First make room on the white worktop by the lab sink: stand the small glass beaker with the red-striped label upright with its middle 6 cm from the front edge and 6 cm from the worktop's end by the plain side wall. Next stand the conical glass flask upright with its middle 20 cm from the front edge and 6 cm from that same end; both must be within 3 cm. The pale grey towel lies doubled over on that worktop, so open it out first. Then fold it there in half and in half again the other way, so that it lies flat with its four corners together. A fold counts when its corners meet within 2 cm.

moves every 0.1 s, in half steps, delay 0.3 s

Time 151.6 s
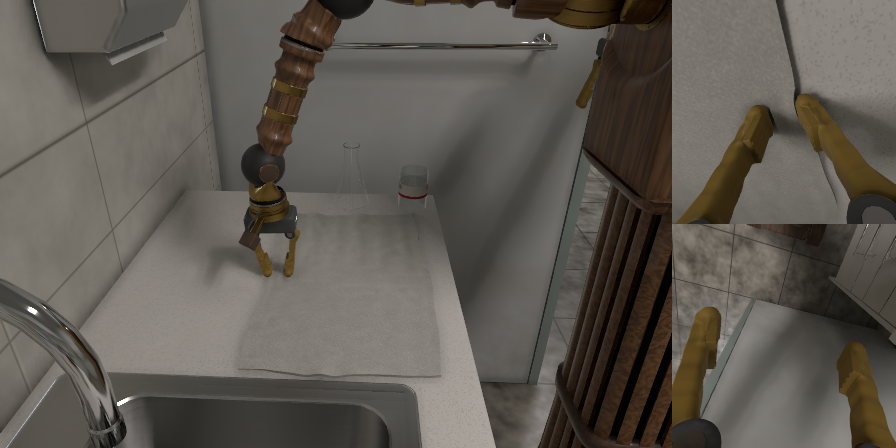C528 R640576509500600500400500507100e702479493 L472636451505600508400504507016e502514447

L505496495
L505492495500500500500
L509476495
L511458495
L509458495
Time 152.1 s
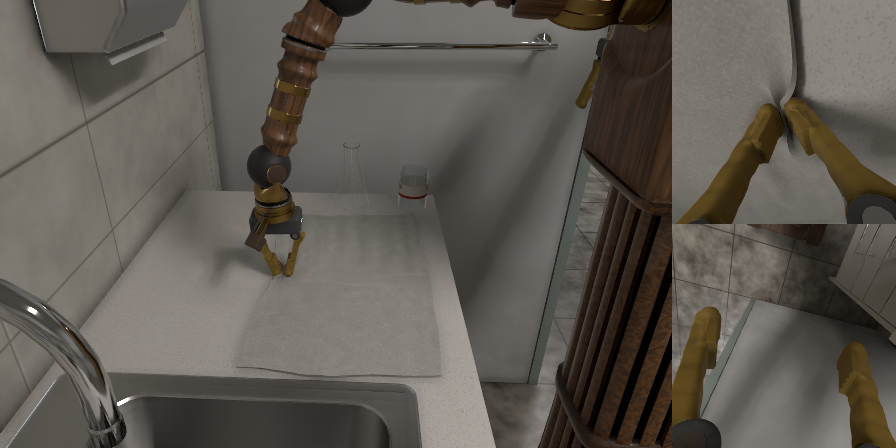C528 R640576509500600499400500507100e702479493 L474637451504600508400504507005e502513446

L505468495
hold
hold
L499494494
hold
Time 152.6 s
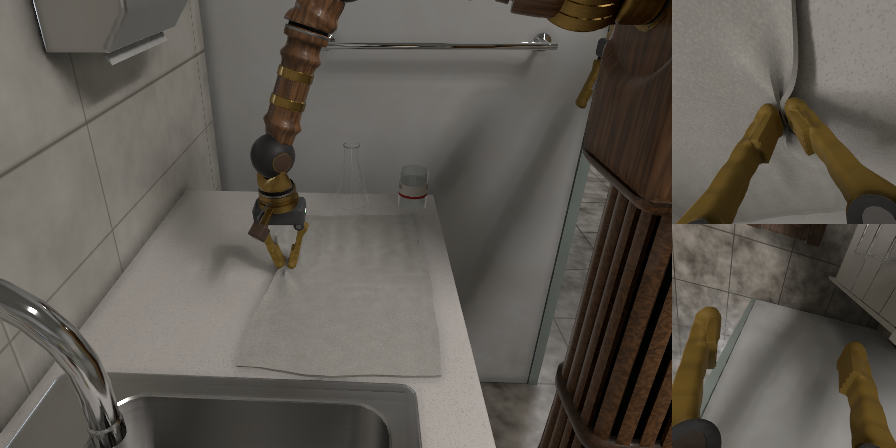C528 R640576509500600499400500507100e702479493 L476632451504600508400504507005e503508449

hold
hold
hold
L501496496e513502541
L501498496e519508558
Le523518570
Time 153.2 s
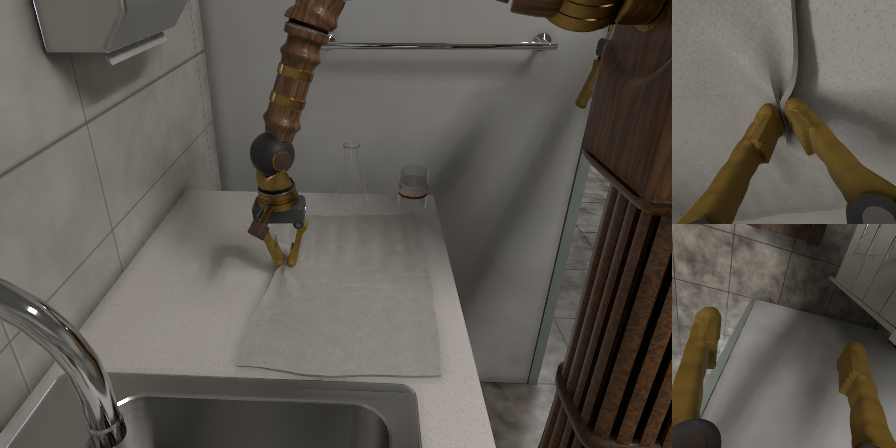C528 R640576509500600499400500507100e702479492 L476631451505600508400504507005e503508449

L502498498e528522577
Le532524581
Re503524510 L502498498e539532584
Le543538585
L506490499501500508500e545520583
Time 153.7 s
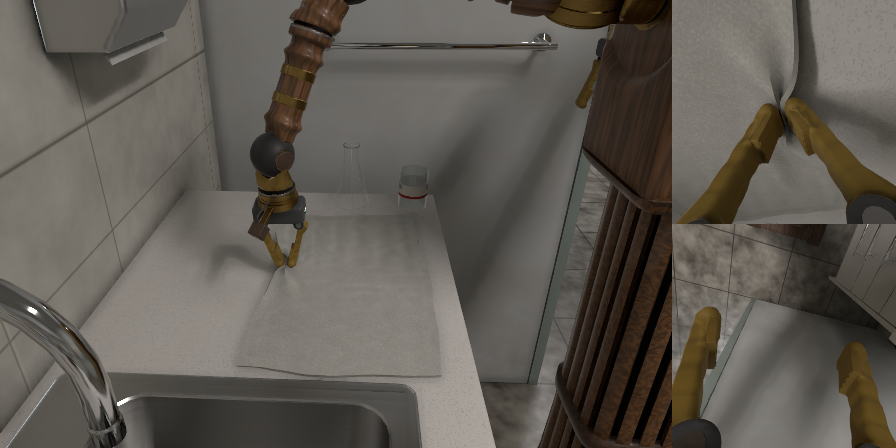C528 R640576509500600500400500507100e702479493 L476631451504600508400504507005e505510455

Re505522509 L512474499502500518500e541488571
L522460497504500530500e535454558
L533448494505500538500
L547448492503500542500
L557452489502500546500
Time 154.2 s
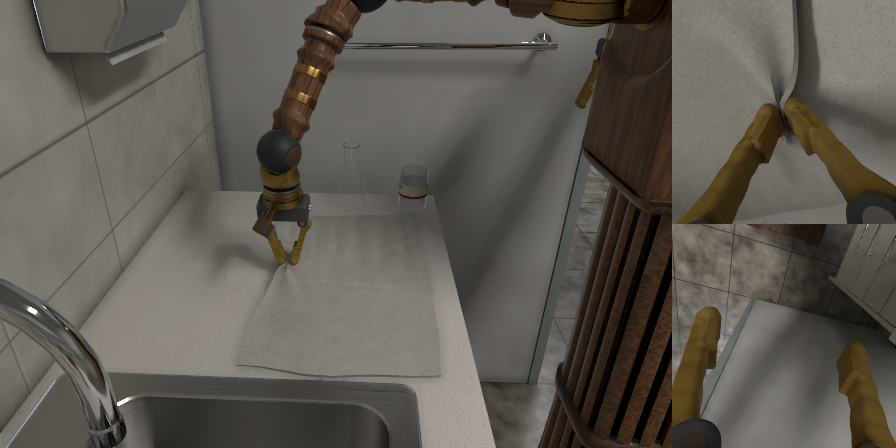C528 R640576509500600499400500507100e702479493 L477629451499600509400498507005e511514467

L567460488502500546500
L573468485502500548500
L579474484502500548500
L585482485502500548500
L589490485502500546495
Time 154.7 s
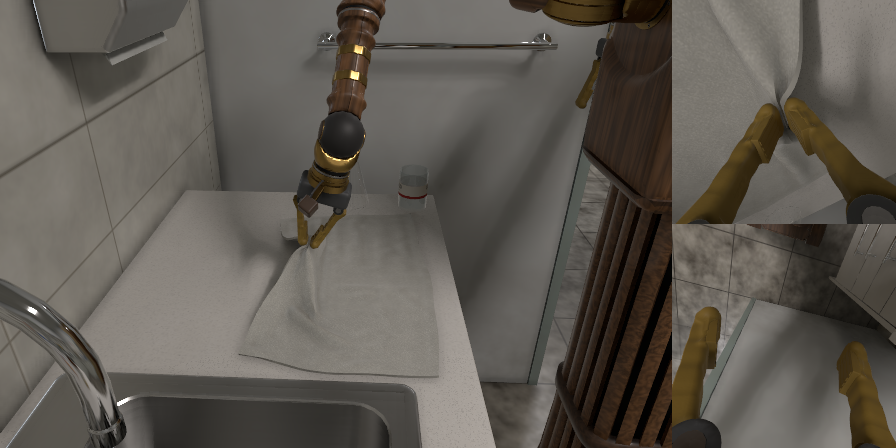C528 R640576509500600499400500507100e702479493 L488620451470595512405469506004e519507479

L593500484501500542500
L587506485502500534500
L573510485501502526500
L549508488500502516500
hold
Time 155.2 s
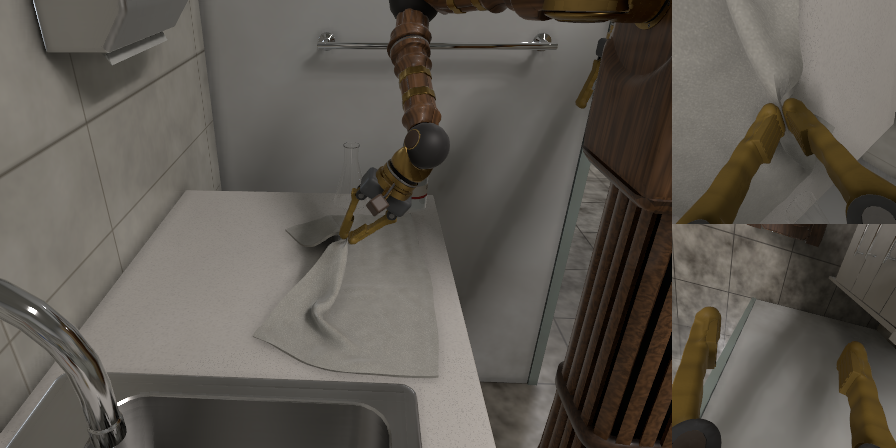C528 R640576509500600500400500507100e702479493 L505617449441580513420440505001e535522493

hold
L501502496
hold
hold
hold
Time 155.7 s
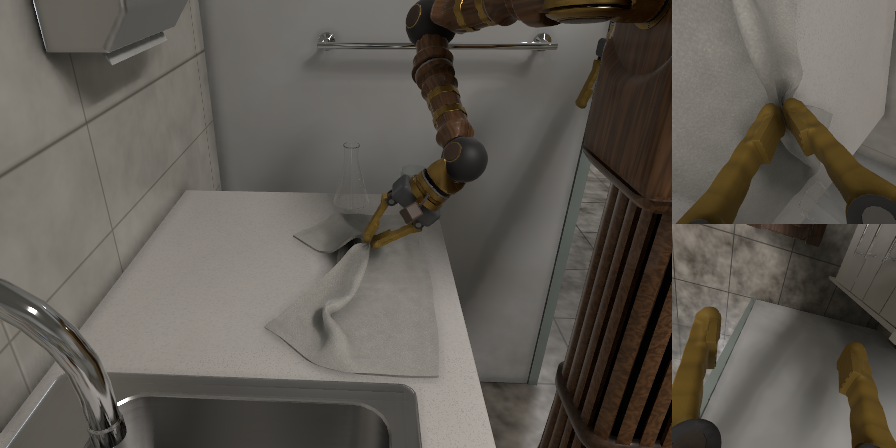C528 R640576509500600499400500507100e702479493 L513618448434574513426433506001e544533496

hold
L499502494
hold
hold
hold
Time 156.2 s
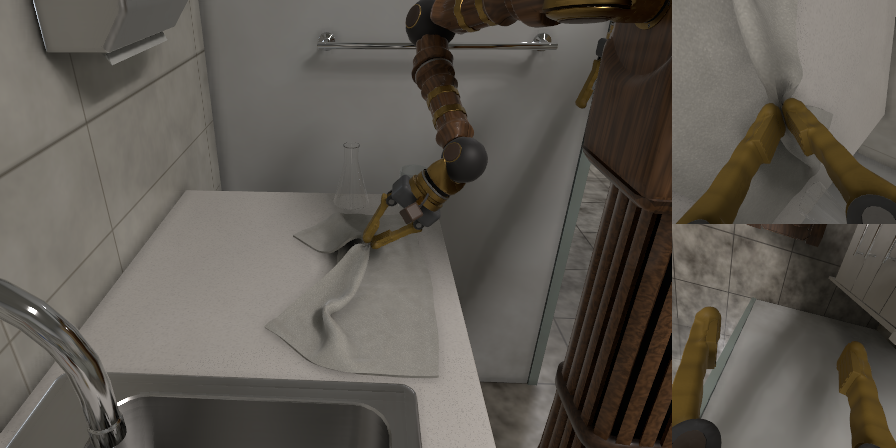C528 R640576509500600499400500507100e702479493 L513618448434574513426433506001e544533496

hold
hold
hold
hold
hold
